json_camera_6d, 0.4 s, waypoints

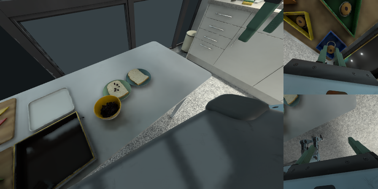R 318 -171 255, 0 58 81, 89 -37 26, 110. L -449 327 240, 0 58 81, 39 -75 54, 24. Base. Camera 440, 0 -58 -81
{"right": {"position": [0.318, -0.171, 0.255], "rotation": [-0.454, -0.725, 0.518, 0.891, -0.369, 0.264], "gripper": 0.110}, "left": {"position": [-0.449, 0.327, 0.240], "rotation": [-0.922, -0.316, 0.223, 0.387, -0.751, 0.535], "gripper": 0.024}, "base": [0.000, 0.000, 0.000]}

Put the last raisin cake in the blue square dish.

{"right": {"position": [0.318, -0.171, 0.255], "rotation": [-0.454, -0.725, 0.518, 0.891, -0.369, 0.264], "gripper": 0.110}, "left": {"position": [-0.450, 0.339, 0.259], "rotation": [-0.922, -0.316, 0.224, 0.387, -0.751, 0.535], "gripper": 0.022}, "base": [0.000, 0.000, 0.000]}
